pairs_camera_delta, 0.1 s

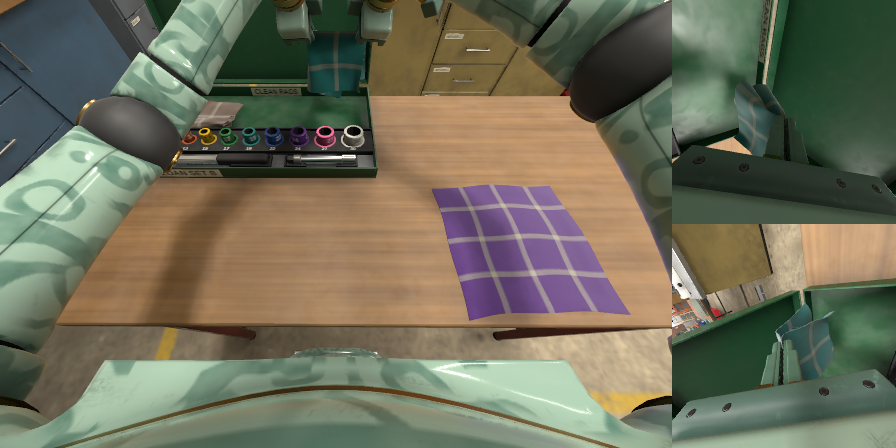R 53 -397 463, -14 -26 96, 0 96 26, 3. L -57 -398 463, 14 -26 96, 0 -97 -26, 4. Base. Head 0 60. Camera 384, 0 -50 -87

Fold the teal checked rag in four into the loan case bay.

R: position x=-2 y=+3 z=+17 rotation rx=+0.0 ry=+0.0 rz=-0.6 grip=-3 | L: position x=-2 y=+4 z=+16 rotation rx=+0.3 ry=+0.2 rz=-0.2 grip=-4
